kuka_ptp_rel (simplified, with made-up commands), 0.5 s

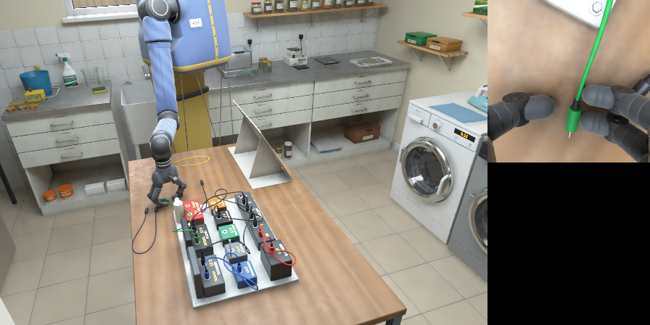R joints 17 9 31 88 -4 -107 63, 694 -611 2, 0 -1 -100, -3 -100 1, 25, tips 0 -25 158, 15 22 160, -15 23 160. Torso joints 946. Base. Camera 1839 -1127 871, -68 55 -50, 64 77 -3

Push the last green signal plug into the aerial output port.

GRIP(16.3)
SET_thumb({thumb_x 0.0, thumb_y 4.5, thumb_z -0.5})
SET_index({index_x 0.0, index_y -5.3, index_z -0.7})
SET_middle({middle_x 0.0, middle_y -4.4, middle_z -0.3})
